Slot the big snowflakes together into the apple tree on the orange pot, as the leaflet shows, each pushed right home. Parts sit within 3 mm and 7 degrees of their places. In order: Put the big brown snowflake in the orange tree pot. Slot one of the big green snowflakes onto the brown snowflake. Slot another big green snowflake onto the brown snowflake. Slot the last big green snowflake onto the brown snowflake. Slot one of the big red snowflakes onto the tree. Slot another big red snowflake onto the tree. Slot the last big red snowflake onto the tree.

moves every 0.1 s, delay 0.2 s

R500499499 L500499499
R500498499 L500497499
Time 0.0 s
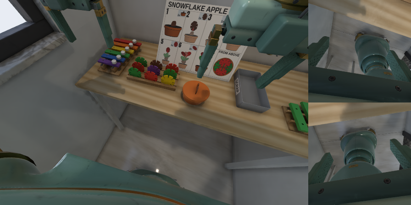C558 R542548290500600500597500475110e608502260 L458547324500600500597500476110e394512296

R500493499e499494498 L500493499e500490496
R500487499e498487495 L500487498e500482493
R499481498501500500500e497482494 L499481497501500500500e500477492
R499477497e497478493 L499477498e501474492
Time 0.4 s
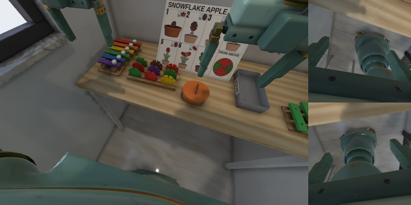C558 R542547291500600500597500475110e607501260 L458546325500600500597500475110e395510295

R499473498e496474491 L500472499e502470491
R500475499e496475492 L500474499e503472492
R500477500e496477493 L500477500e502475493
R500479500e496478494 L500479500e501476494
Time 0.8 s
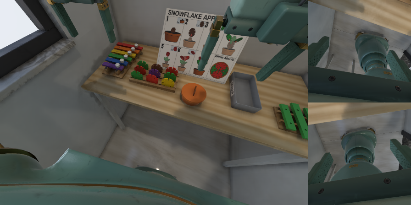C558 R543546295500600501597500475110e607501261 L459545329500600500597500475110e397508297

R500479499e497478494 L500479499e501476494
R500476499e496476493 L500476499e502474494
R500477500e496477494 L500477499e502475494
R500479500e497478494 L500479500e502477495
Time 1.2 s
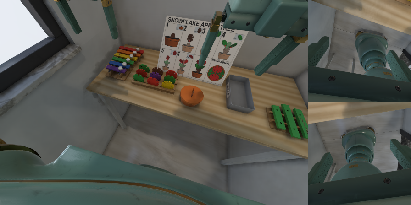C558 R545546299500600501597500475110e607502263 L460545334500600500597500475110e399508299

R500479500e497478494 L500479500e502477495
R500480500e497479495 L500480500e501478495
R500480499e497479495 L500480499e501478495
R500480500e497479495 L500480500e502478496
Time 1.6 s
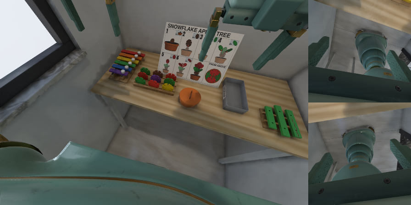C558 R545546303500600501597500475110e606500264 L461545337500600500597500475110e401506300

R500480500e497479496 L500480500e502478496
R500479500e497478496 L500479500e502477496
R500479500e497478496 L500479500e502476496
R500479500e497478496 L500479500e502476496
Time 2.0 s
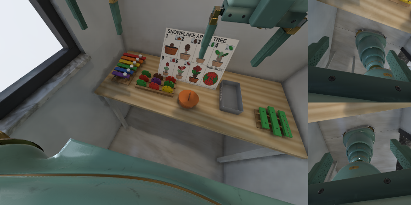C558 R546547306500600501597500475110e606500265 L462546341500600500597500476110e403505302

R501481500e497479496 L500481500e502477497
R501485500e498481497 L500485500e501480498
R500492500e499489499 L500492500e501488499
R500497500500500500500 Le501495500
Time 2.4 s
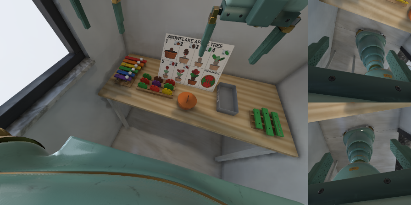C558 R547548309500600501597500475110e605501267 L463547344500600500597500475110e404505303

L500500501
hold
hold
hold
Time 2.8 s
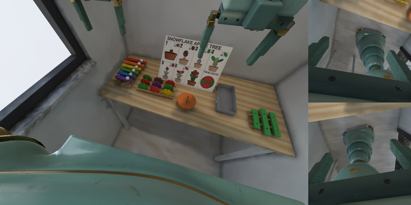C558 R547549310500600500597500475110e605501267 L463548345500600500597500476110e404505303

B500500499
B503498494
R500499500 L500499499499500500500 B507496485
B512494476
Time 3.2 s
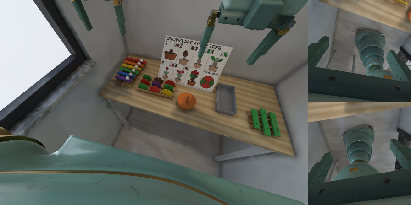C557 R547549310500600501597500475110e606501267 L463548345500600501597500476110e405505304

B516491467
B519489460
B521488455
B524486450
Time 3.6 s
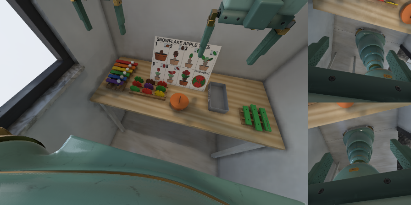C558 R547549310500600500597500475110e605501267 L463548344500600499597500476110e405505303

B525485447
B525486448
B525486449
B523487452
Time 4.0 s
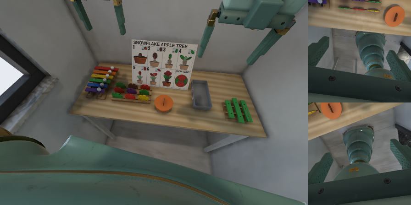C558 R547549310500600500597500475110e605501267 L463548344500600499597500476110e404505303

B520488457
B517490464
B513492472
B509495481
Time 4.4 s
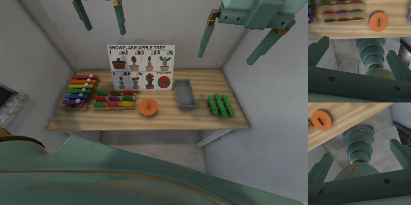C558 R547549310500600500597500475110e605501267 L463548344500600499597500476110e404505303

hold
hold
hold
hold
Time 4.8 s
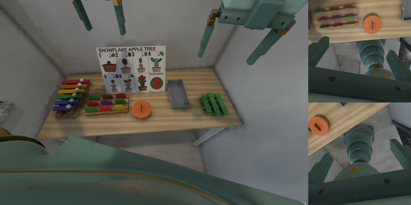C558 R547549310500600500597500475110e605501267 L463548344500600499597500476110e404505303

hold
hold
hold
hold
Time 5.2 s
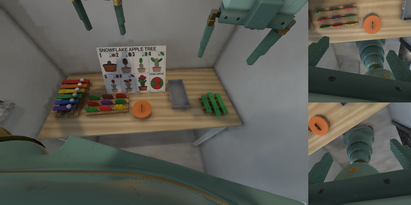C558 R547549310500600500597500475110e605501267 L463548344500600499597500476110e404505303

hold
hold
L495512502500502500470
L489525503501504500460
L482536503501509500460
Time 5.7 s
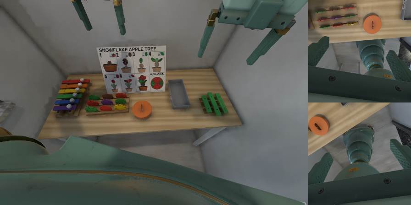C558 R547549310500600501597500475110e605501267 L463548345500600500597500475110e404506304

L478541503500515500460
L477545504500520500460
L478547506500522500487
L477549506500523500500
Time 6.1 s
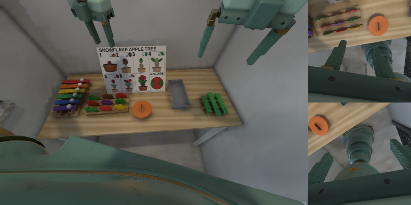C558 R547549310500600501597500475110e605501267 L455564346500600500591500459025e396519303

L476550504500523500500
L476549503501522500500
L476549503501523500500
L478547505500523500500
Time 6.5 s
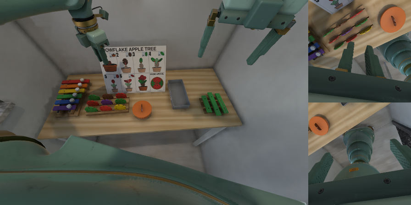C558 R547549310500600501597500475110e605501267 L445585348500600500573500432022e389532301

L479546506500523500500
L480546506501523500500
L480548505501523500500
L480549505501522500500
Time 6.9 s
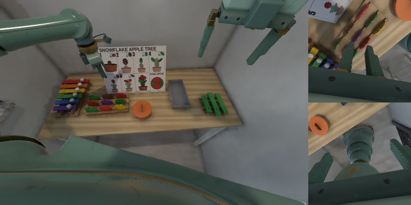C558 R547549310500600501597500475110e605501267 L435608351500600500542500409022e386541298

L481547505501520500500
L483544504501516500500e503512502
L487541503501511500500e504513502
L492532502501505500500e505512503
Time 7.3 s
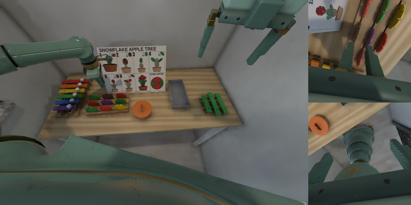C558 R547549310500600501597500475110e605501267 L428626353500600500517500401022e387549298

L496524501
L499512501
L501504500500500500500
hold
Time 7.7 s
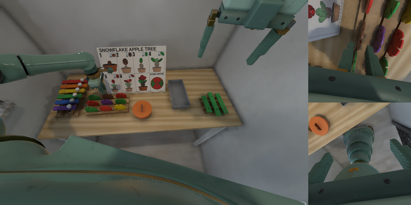C558 R547549310500600501597500475110e605501267 L424639354500600500510500400022e388553299

hold
hold
hold
L500511498
L501522497
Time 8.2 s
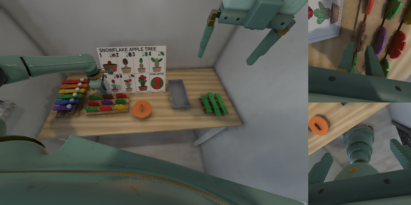C558 R547549310500600501597500475110e605501267 L424640354500600500510500400022e389553299

L501525498
L501521499
L500514499
L500507499501500500478
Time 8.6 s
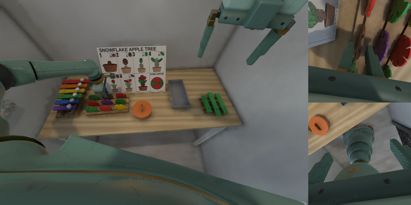C558 R547549310500600501597500475110e605501267 L425649353500600500510500400022e391557301

L500502499
L500500499500500500500
hold
L500498500
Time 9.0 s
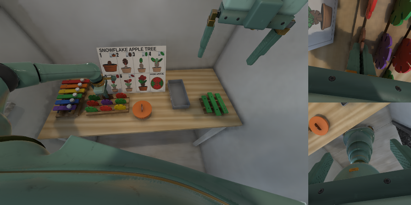C558 R547549310500600501597500475110e605501267 L425651353500600500510500400003e391558301

L500486499
L503471497
L516462492
L530461488
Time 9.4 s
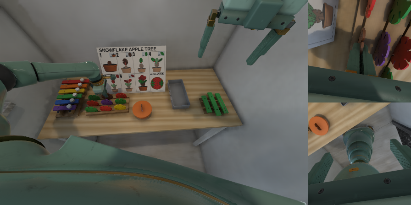C558 R547549310500600500597500475110e605501267 L425645352500600501510501400003e389555299

L542466485499501500500
L549473482e511489513
L551478480499501500500
L553480479500502500500
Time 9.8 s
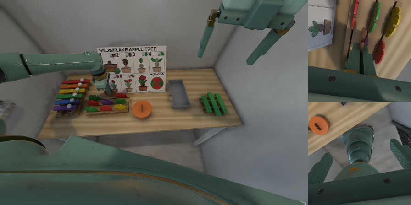C558 R547549310500600500597500475110e605501267 L441631346500600500509500400003e390550302

L555483478
L555487477
L554490478499501500500
L551495479
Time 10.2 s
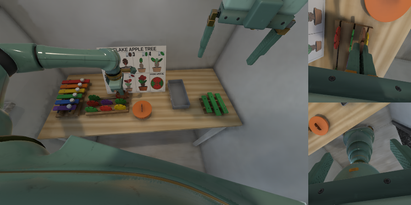C558 R547549310500600500597500475110e605501267 L464624338499600501507501400003e400548310

L543503484
L533512488500501499500
L518518493
L506519497
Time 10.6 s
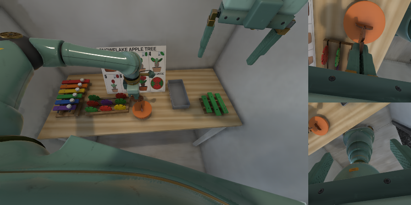C558 R547549310500600501597500475110e605501267 L482625331499600500506500400003e414550317

L500512500
hold
hold
hold
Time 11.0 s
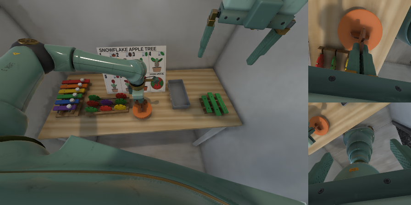C558 R547549310500600501597500475110e605501267 L484631330500600500506500400003e416553317

hold
L500504499
L500509499
L500511499
L500510500
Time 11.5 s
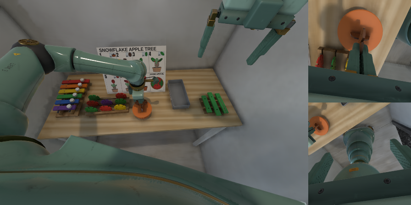C558 R547549310500600501597500475110e605501267 L484632330500600500506500400003e416555317

L500508500
L499507500
L499508500
L500508500
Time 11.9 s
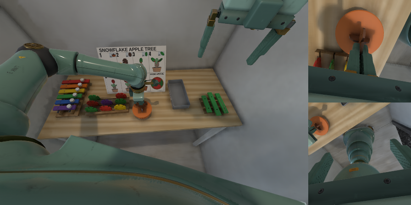C557 R547549310500600501597500475110e605501267 L483636330500600500506500400003e417557317

L500508499
L500508499
hold
hold
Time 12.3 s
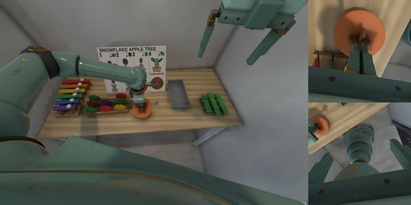C558 R547549310500600501597500475110e605501267 L484639330500600500506500400003e417558317

hold
hold
L500501500500499500518
hold
L500500500500500500500
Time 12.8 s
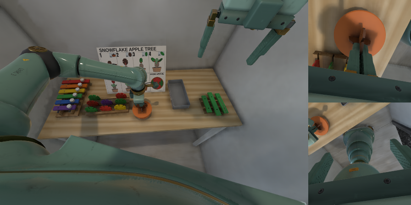C557 R547549310500600501597500475110e605501267 L483639330500600500506500400020e417558317

hold
L500497499
L500485499
L498472501
